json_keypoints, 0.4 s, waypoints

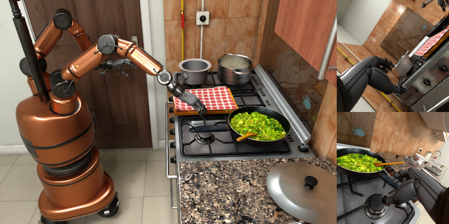R 390 -761 1019, 43 -27 -86, -23 -96 19, 52, tips 13 8 105, 18 72 105, 3 74 105, -10 74 102. L 465 -156 1003, 49 -50 -71, -50 50 -71, 61, tips 12 -2 104, 18 -76 106, 3 -76 105, -11 -76 102. Camera -450 -1411 1707, 58 60 -55, 70 -71 -3
{"right": {"points": [338.2, -728.0, 1122.5, 397.7, -726.3, 1012.2, 381.4, -795.1, 1025.9], "thumb": [12.9, 8.4, 104.8], "index": [17.7, 72.2, 105.5], "middle": [3.4, 73.8, 105.4], "ring": [-10.4, 74.0, 102.3]}, "left": {"points": [405.2, -96.0, 1088.1, 444.1, -136.2, 974.4, 485.0, -176.5, 1031.5], "thumb": [12.3, -2.5, 104.4], "index": [17.9, -76.3, 105.5], "middle": [3.0, -75.8, 105.1], "ring": [-11.0, -76.4, 102.2]}}

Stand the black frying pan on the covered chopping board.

{"right": {"points": [279.6, -789.8, 1096.2, 359.6, -805.7, 999.7, 322.3, -874.2, 1012.5], "thumb": [13.0, 4.2, 104.8], "index": [17.7, 75.1, 105.4], "middle": [3.4, 74.9, 105.4], "ring": [-10.4, 75.0, 102.3]}, "left": {"points": [405.1, -96.1, 1088.0, 443.9, -136.3, 974.3, 484.9, -176.7, 1031.6], "thumb": [12.4, -2.1, 104.4], "index": [17.8, -76.5, 105.5], "middle": [3.0, -75.5, 105.1], "ring": [-11.0, -76.0, 102.2]}}
